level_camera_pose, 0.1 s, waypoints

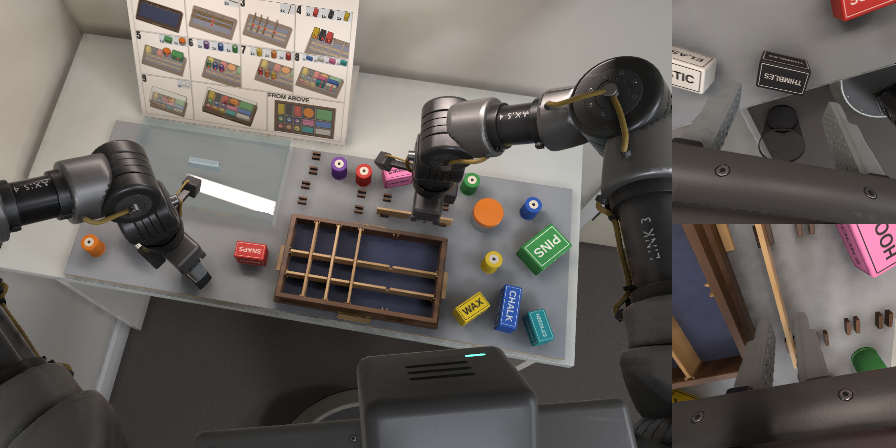R 146 1052 427, 0 100 0, 17 0 98, 17. L -270 1000 319, 0 100 0, 75 0 -66, 70. Base. Camera 1113, -1 93 36, 100 1 0
R537763357500600500517500598017 L432750330500600500575500434070 B500500500

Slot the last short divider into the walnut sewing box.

R537765357 L432750330500600500576500435070
